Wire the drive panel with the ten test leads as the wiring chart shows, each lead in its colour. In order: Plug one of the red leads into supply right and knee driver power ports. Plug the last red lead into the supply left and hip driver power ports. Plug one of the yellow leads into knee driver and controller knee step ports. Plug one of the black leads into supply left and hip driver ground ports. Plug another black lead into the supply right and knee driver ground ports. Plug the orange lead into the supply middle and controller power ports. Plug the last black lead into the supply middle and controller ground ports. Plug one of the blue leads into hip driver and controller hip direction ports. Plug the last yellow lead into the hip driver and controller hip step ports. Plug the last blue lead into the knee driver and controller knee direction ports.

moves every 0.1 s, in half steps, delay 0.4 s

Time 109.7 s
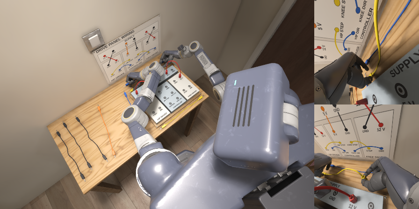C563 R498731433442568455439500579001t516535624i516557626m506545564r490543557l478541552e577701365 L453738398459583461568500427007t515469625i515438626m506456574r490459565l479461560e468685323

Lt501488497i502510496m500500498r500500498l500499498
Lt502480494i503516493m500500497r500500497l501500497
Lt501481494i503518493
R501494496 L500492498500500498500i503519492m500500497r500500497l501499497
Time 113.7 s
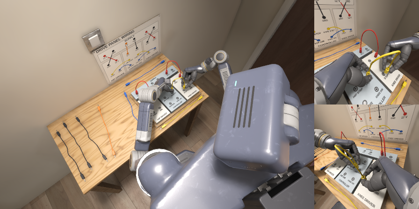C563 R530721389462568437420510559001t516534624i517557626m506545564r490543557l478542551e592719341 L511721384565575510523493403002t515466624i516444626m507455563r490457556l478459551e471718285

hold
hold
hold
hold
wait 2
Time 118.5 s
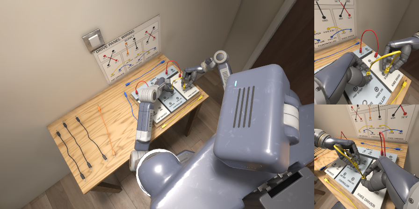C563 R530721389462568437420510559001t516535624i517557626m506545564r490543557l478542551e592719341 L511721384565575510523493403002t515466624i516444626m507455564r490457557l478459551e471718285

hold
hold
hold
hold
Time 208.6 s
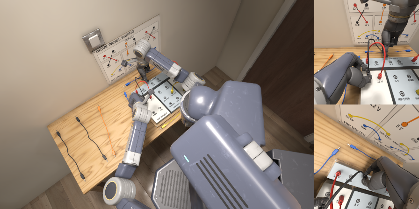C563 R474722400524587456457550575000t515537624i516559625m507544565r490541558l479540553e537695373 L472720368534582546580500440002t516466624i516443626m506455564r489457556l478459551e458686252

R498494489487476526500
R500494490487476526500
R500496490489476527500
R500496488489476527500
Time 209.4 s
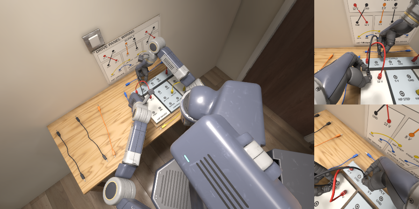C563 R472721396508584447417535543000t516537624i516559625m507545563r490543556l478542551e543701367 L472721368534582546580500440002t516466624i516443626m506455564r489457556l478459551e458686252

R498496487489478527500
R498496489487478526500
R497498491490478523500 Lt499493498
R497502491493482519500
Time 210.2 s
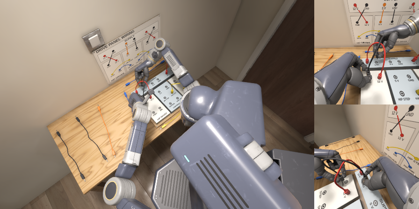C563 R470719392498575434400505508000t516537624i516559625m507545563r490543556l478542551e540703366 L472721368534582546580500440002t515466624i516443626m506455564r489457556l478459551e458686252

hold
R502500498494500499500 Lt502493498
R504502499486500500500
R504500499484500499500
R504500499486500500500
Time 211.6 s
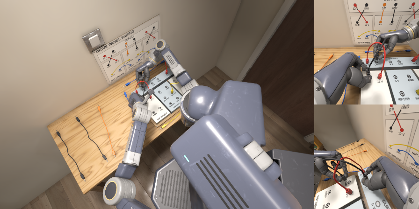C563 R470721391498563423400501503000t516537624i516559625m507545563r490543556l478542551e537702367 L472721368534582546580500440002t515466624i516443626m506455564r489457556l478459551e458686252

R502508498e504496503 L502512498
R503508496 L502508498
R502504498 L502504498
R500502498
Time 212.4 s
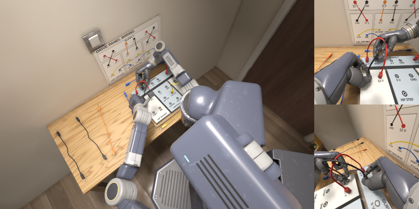C563 R470724391500564423400502502000t516537624i517559625m507545563r490543556l478542551e537702367 L472724369533581548580502440002t515466624i516443626m506455564r489457556l478459551e459688251

Rt505534483i506468484m500499501 Lt504472488i505527486m500501501r500501501
Rt506541476i508462476 Lt506460478i509539475
Ri507461476 Lt506462480i508537477m500501500r500500499
Rm500500499r500500499 Lt504469485i506530483m500499498r500499498l500499499
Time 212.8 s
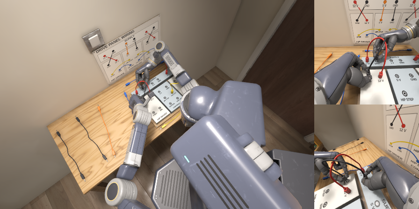C563 R470724391500564423400502502000t516537624i517559625m507545563r490543556l478542551e537702367 L472724369533581548580502441002t515466624i516444626m506455563r489457556l478459551e459688251

R503504496l501500499 L502504498t503477491i504523489l500499498
R505508497 L502508498l500499499
R505514497 L501516496t503479492i504522490
R505522497 L501524494t503475489i504526487
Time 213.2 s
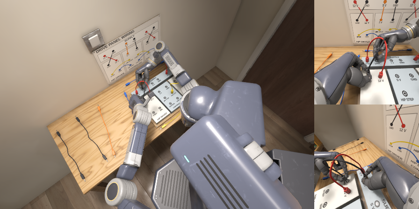C563 R470724391499564423400502502000t517539624i516559625m507544564r490543557l478542551e537702367 L472724369533581548580502441000t515464624i516445625m506456564r490458557l478459552e459688251

R503524496500500500500 L501532494t504470486i505530484
R503528496 L501534494t504467484i507534481
R503526496t502538477 L501536492t504464480i508537477
R503526494 L503528494t503461478i509541473
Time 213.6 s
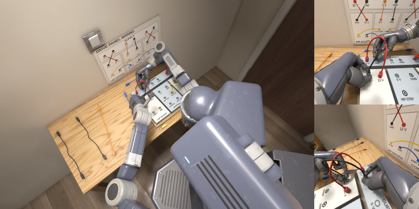C563 R470725391499564423400502502000t516539624i516559625m507545563r490543556l478542551e537702367 L472725369533581548580502440001t516465624i517444626m506454562r490457555l478458550e459689251

R503524494
L503522494
Lt502463479
hold
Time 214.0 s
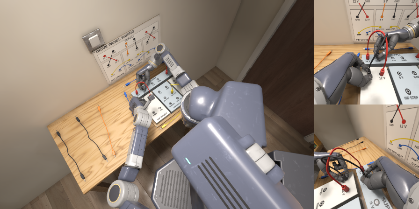C563 R470728391498564423400500502000t522541623i516560625m507545563r490543556l478542551e536702367 L472729368533581549580503440000t518464623i516444626m506454562r490457555l478458550e460691250

R503516494t498534480i508461477m500501500
R501508496t497528486i506466483
R501500496t497520491i504475490
R501498496t499507498i501491498m500499500
Rt501500500i500501500
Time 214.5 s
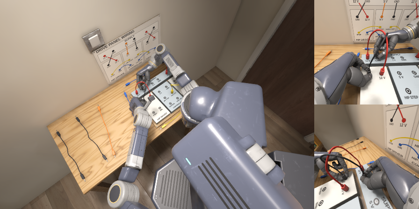C563 R471728391498563423400500503000t523541623i516561625m507545563r490543556l478542551e536703367 L472729368533580549580504440000t518463623i516443626m506454562r490457555l478458550e460691250

Rt501499500i500502500
Rt501498499i500503499
Rt500497499i500503499
hold
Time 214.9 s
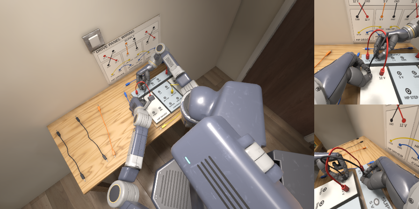C563 R470728391499564423400501503000t522540623i516561626m507545562r490543556l478542551e536703367 L472729368533580549580503440000t518463623i516443626m506454562r490457555l478458550e460692250

Ri500501500
Rt497496501i500498500m500499505r500498504l500498504
Rt495495501m499500507r500499504l500499503
Rt494495501m499500507r500498507l501498506
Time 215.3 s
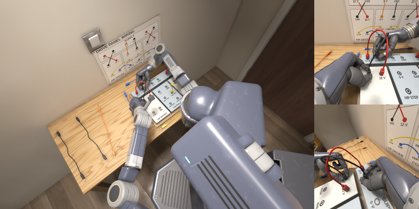C563 R471728390499564423400502502002t523537623i516565625m507544562r490543556l478542551e536703366 L472729368533580549580503440000t518463623i516443626m506454562r490457555l478458550e460692249

R500496500506500499500t495497501m500500506l500499503
R500492498512500500500m500500505r500500504
R500490498522500500500i499500500m500499503r500500502l500500502
R498488498529502499500t499503500i500497500m500500502r500500503l501500503
R499488496529502499500t499505500
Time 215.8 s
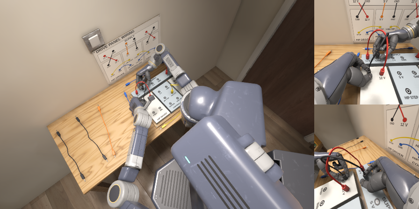C563 R471728390499564423400502502006t520533623i516564625m506544568r490542559l478540554e536703366 L472729368533580549580503440000t518463623i516443626m506454562r490457555l478458550e460692249

R499492496524500500500i500496500e516504493
R498494498t500504500i500496500
R500496498504500499500t500504500i500496500
Rt500501500i500499500
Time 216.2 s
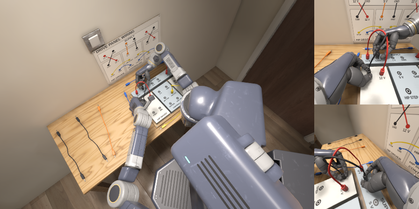C563 R470727391499575434400502503007t516531624i515563625m506543573r490541564l478539558e539704364 L472729368533580549580503440000t518463623i516443626m506454562r490457555l478458550e460692249

Rt501507498i501494498r500500499
Rt501513495i502488495m500500497r500500497l500500497
Rt502517494i503484494
Rm500500497r500500497
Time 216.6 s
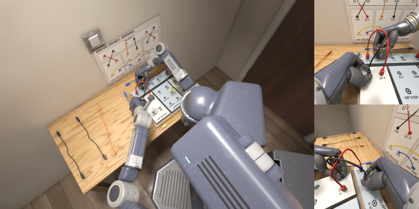C563 R470726391500582443400502504002t515535625i516560626m507543574r490541566l479539559e541705363 L472729368533580549580503440000t518463623i516443626m506454562r490457555l478458550e460692249

Rt502516494i503484494m500500497r500500497l501501498
Rm500500497l501501498
Rm500500497r500500497l501501498
Rm500500497r500500497l500500498
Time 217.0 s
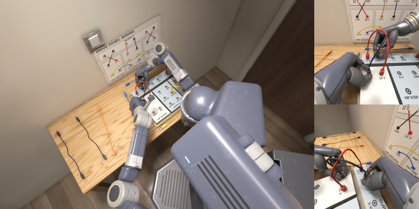C563 R470726391500582443400502504000t515537624i516559625m507543572r490541564l479539558e541705363 L472729368533580549580503440000t518463623i516443626m506454562r490457555l478458550e460692249

hold
R500498500m500500497r500501497l500500498
hold
hold
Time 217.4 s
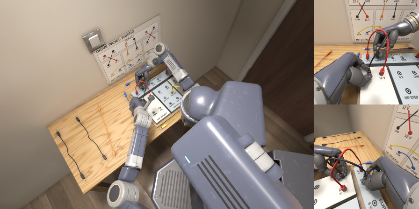C563 R470726391500582443400502504000t515537624i517559625m507544568r490541560l479540554e541705363 L472729368533580549580503440000t518463623i516443626m506454562r490457555l478458550e460692249

Rm500501498r499501499l500501499
hold
hold
Rt504526489i504474488r500501500
Rt506538478i507462477
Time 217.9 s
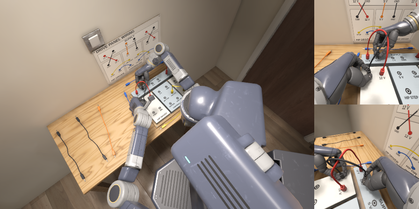C563 R470726391500582443400502504000t515537624i517559625m507544564r490542557l479541552e541705363 L472729368533580549580503440000t518463623i516443626m506454562r490457555l478458550e460692249

R500500500t507539477i508461476
Rt507540477r500501499
R500504500t507539477
R500510498
R503520496
R503528496
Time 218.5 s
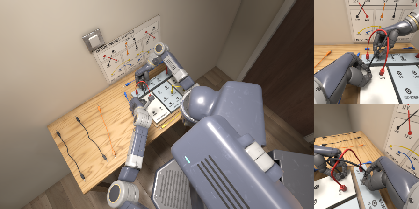C563 R470726391500582443400502504000t515538624i517558625m507545563r490543557l478541551e541705363 L472729368533580549580503440000t518463623i516443626m506454562r490457555l478458550e460692249

R503532496
R503532494
R503528494
hold
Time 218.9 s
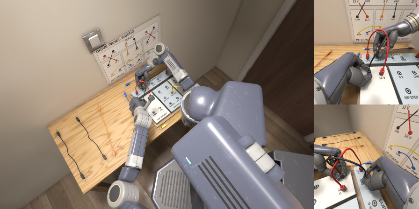C563 R470726391499582443400502503000t516538623i516558625m507545563r490543556l478541551e541705363 L472729368533580549580504440000t518463623i516443626m506454562r490457555l478458550e460691250

hold
R501510496t498532483i507466482
R500500498t498523490i505476489
R500500498t499508497i501491497
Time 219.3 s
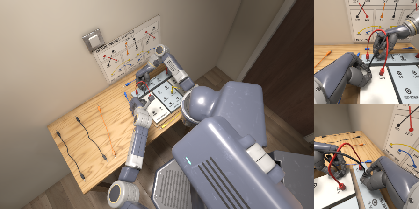C563 R470729391498582443400501504000t522539623i516558625m507545563r490543556l478541551e541706362 L472729368533580549580504440000t518462623i516443626m506454562r490457555l478458550e460691250

R500500498t501500500i500501500
Rt501499500i500502500
Rt501498500i500503500
Rt500498499
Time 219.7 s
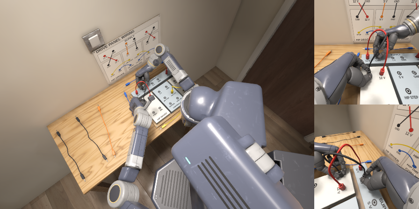C563 R470728391499582443400501504000t521539623i516559625m507545563r490543556l478541551e541706363 L472729368533580549580504440000t518463623i516443626m506454562r490457555l478458550e460692250

Ri500502500
Ri499500500
Ri500499500
Rt498497501i500499500m500500502r500498503l500499502
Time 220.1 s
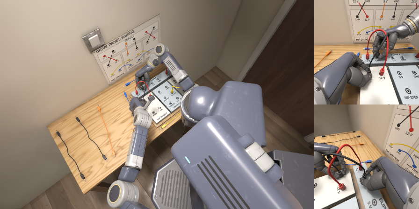C563 R470728391500582443400502504002t522536624i516562625m507545563r490543556l478541551e540706363 L472729368533580549580503440000t518463623i516443626m506454562r490457555l478458550e460692249

Rt496496501i500501500m500499507r500499503l500498505
R500492500500506502500t495496501m500500506r500498506
R500484498500510502500t496498501m500500503
R502482498500512500500t497499500m499500502
R502482500500514500500t498503500i500496500m499499505r500499505l501500504
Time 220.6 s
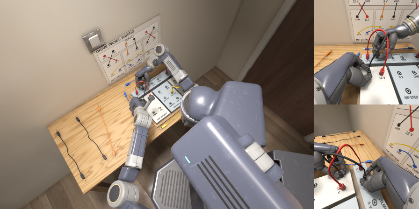C563 R470728391500582443400502504004t522534623i516562625m507545563r490543557l478541552e541706363 L472729368533580549580503440000t518463623i516443626m506454562r490457555l478458550e460692249

R502486500500510500500t498505500r500499504
R502492498500504500500t499504500i500495500m500500504
R500498498500502500500t500504500i501495500
Rt500504500i500495500
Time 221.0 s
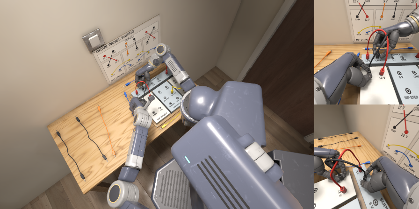C563 R470725391495582443401502511008t516531624i515563625m506544569r490541562l478539556e541707361 L472729368533580549580503440000t518463623i516443626m506454562r490457555l478458550e460692249

Rt501504499i501496499l500500499
Rt501510496i501490496m500500497r500500498l500500498
R502500498t502516493i503485493r500500497l500500497
Rt502517494i503485494m500500497l501500497
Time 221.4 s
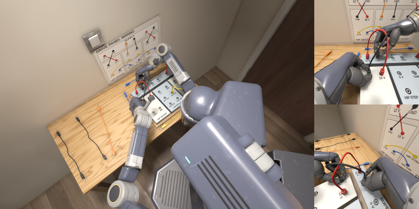C563 R470724391493582443401502515002t515534624i516559626m506543574r490540566l479539560e542707360 L472729368533580549580503440000t518463623i516443626m506454562r490457555l478458550e460692249

Ri503484494m500500497r500500497
Rm500500497r500500497l501501498
Rt503520492i503480491m500500497l500500498
Rt505532484i506468482m500500497r500500497l500500498
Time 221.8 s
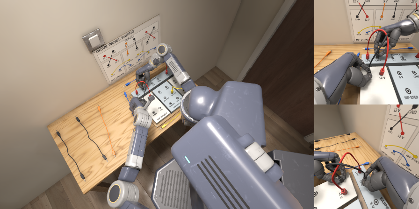C563 R470724391493582443401502515000t515536624i516557625m506544572r490540564l479539558e542707360 L472729368533580549580503440000t518463623i516443626m506454562r490457555l478458550e460692249

Rt506539478i507461475m500500497l500500498
Rt506539478m500500497r500501497l500501498
Ri508462475m500500497l500501498
Rl500501498
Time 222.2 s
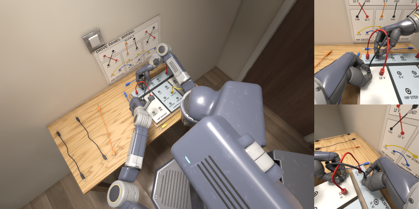C563 R470724391493582443401502515000t515536624i518557625m506544568r490540561l479540555e542708360 L472729368533580549580503440000t518463623i516443626m506454562r490457555l478458550e460692249

R502504498i508461475m500501498r499501498
R502512498
R504520499
R504528499t507538478r500502499l500501499
R505534497
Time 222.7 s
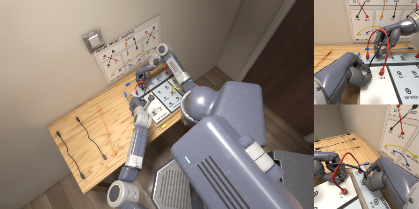C563 R470724391493582443401502515000t514537623i516557625m506544564r490541558l479541552e542707360 L472729368533580549580503440000t518463623i516443626m506454562r490457555l478458550e460692249

R505530497
R505532497
hold
R503522496
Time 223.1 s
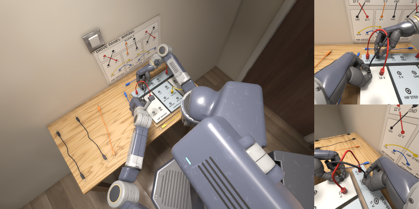C563 R470726391492582443401501515000t515538623i517557625m506545563r490541556l478541551e542708359 L472729368533580549580504440000t519462623i516443626m506454562r490457555l478458550e460691250

hold
hold
R500508498e506498501 L503508496
R500498498 L502498498
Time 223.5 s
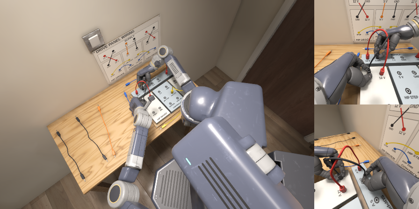C563 R471728391492582443401500515000t517539622i517559625m506545563r490543556l478542551e542709358 L472729368533580549580504440000t519462623i516443626m506454562r490457555l478458550e460691250

R500496498 L502496498
Rt503529486i506468483 L501496496t502471486i506534482
R502496498t501511496i502488496 Lt501489497i502513496
Rt500499500i500501500 Lt500501500i500499500
R502498498t501498500i500502500 Lt501502500i500498500
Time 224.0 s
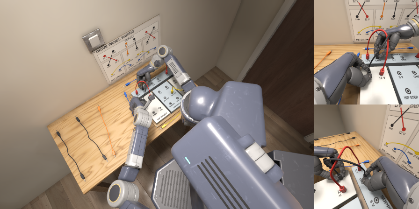C563 R470727391492582443401501515000t517539623i516559625m506545563r490543556l478542551e543708359 L472729368533581548580503441000t518463623i516443626m506454562r490457555l478458550e460691250

Rt501497500i500503500 Lt501502499i500497499
Lt500503499i499497499
L502498498i500497500
Rt500498500m500500502r500499501l500499501 Lt500501500
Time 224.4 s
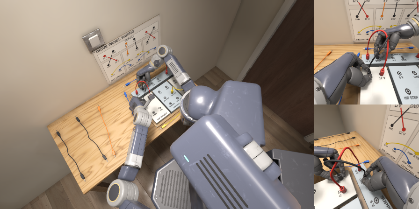C563 R470727391493582443401502515000t516538623i516560626m506545563r490543556l478542551e543708359 L472729368533581548580502441001t518464624i516442626m506454562r490457555l478458550e460691250

Rt499497501i499500500m500499505r500499502 Lt499501501i500499500m500501505r500502504l501502503
R502496500m500499504r500498506l501498505 Lt498501501m500503506r500501503l501503504
R502492502t499495501i499502500m500497505r500499504l501499504 L499496496t498503501i499498499m500501505r500502507l500502504
R504476513m500498504l501498506 L496484489t498503501m500502505r500501503l500501503e489490494
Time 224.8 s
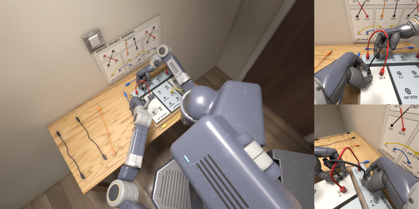C563 R470727391493582443401502515004t517535623i516563626m506545563r490543556l478542551e543708359 L472729368533581548580502441006t518467623i516438626m506454562r490457555l478458550e460691250

R506460521t499497500m500499504r500498503 L491472482r500503504l501501505
R506440523r500498503l500499504 L488458477m500501504r500501503
R505424517m500501502r500499503l500500502 L486450475r500501503l501500504
R503408509r500500502 L491452482m500500502
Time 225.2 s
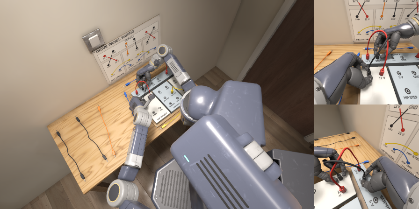C563 R470726392493582443401502515006t516532624i516563626m506543568r490541561l478540555e543708360 L472728368533581548580502441007t516469624i516437625m506457567r490458559l478460554e460691250

R502404500m500501502e500460536 L498464489m500499502r500500502
R500420498r500501501e501464531 L501480496r500499501
R502444498m500501502r500501501 Lr500499501
R502470498r500501501 L502498498m500499501
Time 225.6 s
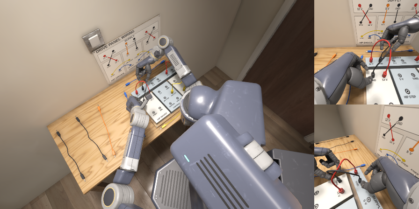C563 R471716396493582443401502515010t515529624i515565626m506542572r490539563l478539559e542702366 L470721364533581548580502441010t515471624i515435625m507458571r490461564l479461558e456689246

hold
R501500496
R501500496
hold
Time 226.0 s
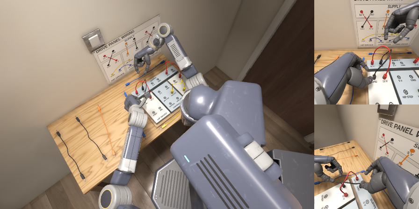C563 R471697397493582443401502515010t515529624i515565626m507543574r490540565l478539559e542694373 L468715363533581548580502441010t515471625i515435625m507457573r490460566l479461560e454687246

hold
R492502490506498501500 L492500488498500502500
R477506482509496504500 L482502474495500503500e486494485
R455512466517492505500 L463502455491498505500e477494469
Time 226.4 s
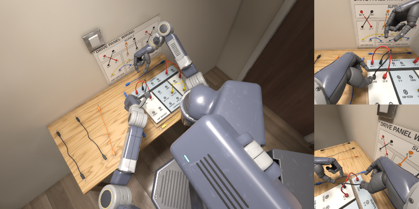C563 R471696397493582443401502515010t515529624i515565626m507544574r490540566l478539559e542694373 L469715363533581548580502441011t515471625i515435625m507457574r490460566l479461560e454687246

R437516454525490507500 L448502438487496506500e475496459
R422520446531488510500 L440502426484496507500e474496451
R417522441533486510500 L435504419484496507500e473494446
R418524439533486510500 L433506419482494507500e475492445
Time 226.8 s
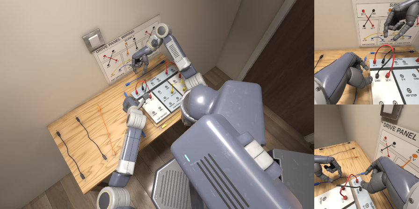C563 R468697395493584447401499513010t515529624i515565626m507544574r490540566l478539559e541695372 L466716359532583546580502441011t515471625i515435625m507456574r490460566l479461560e453687244

R417524441533486510500 L433504419482494507500e479490447
R417526441533486510500 L435504421482496509500e481488448
R417526441533486510500 L435506419482496509500e483488448
R417524441533488510500 L433504419482496507500e485488449
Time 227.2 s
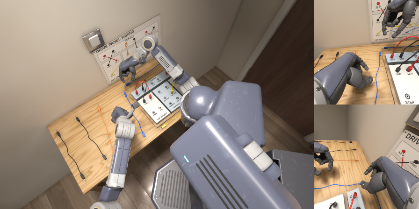C563 R450703384492594467400491501010t515529624i515565626m507544574r490540566l478539559e535700369 L451717343526589537583500444011t515471625i515435625m507456574r490460566l479461560e447686233

R419524441533488510500 L433504419482496507500e488488451
R419526439535486510500 L433506421482496509500e490486454
R417526441534486512500 L435506421482496507500e492486454
R417528441532486512500 L433504419482494507500e494486454
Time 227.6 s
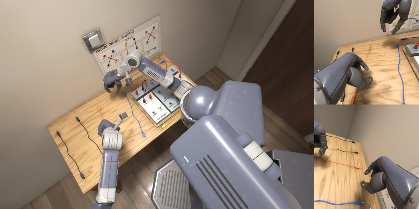C563 R433708374488598487401487489010t515529624i515565626m507544574r490540566l478539559e528702367 L438718327520594527585498447011t515471625i515435625m507456574r490460566l479461560e443684221

R419528441533486510500 L433504419482494509500e496484457
R419528443533488510500 L433506419482496509500e497484459
R417528442535488510500 L435506421482496507500e499486461
R417528442535486510500 L438504426484496507500e498484465
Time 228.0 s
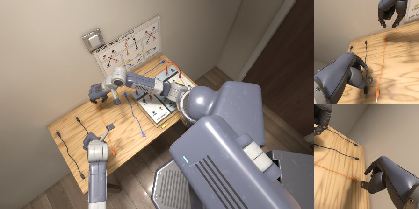C563 R415714362481598511404484475010t515529624i515565626m507544574r490540566l478539559e518703366 L423720309514598515586496450011t515471625i515435625m507456574r490460566l479461560e441681209

R419528443533486510500 L445504433486496508500
R418528445532486512500 L460504452489496506500
R418530445532486512500 L477500469493498503500
R418530445533488510500 L490500486
